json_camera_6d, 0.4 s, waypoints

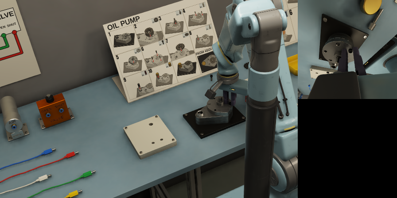R 265 5 1408, 12 78 62, 85 24 -48, 13. Camera 972, -12 -78 -61
{"arm": {"position": [0.265, 0.005, 1.408], "rotation": [0.518, -0.580, 0.629, 0.846, 0.241, -0.476], "gripper": 0.013}}

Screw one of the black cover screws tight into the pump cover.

{"arm": {"position": [0.264, 0.009, 1.404], "rotation": [-0.342, -0.550, 0.762, 0.932, -0.303, 0.199], "gripper": 0.013}}
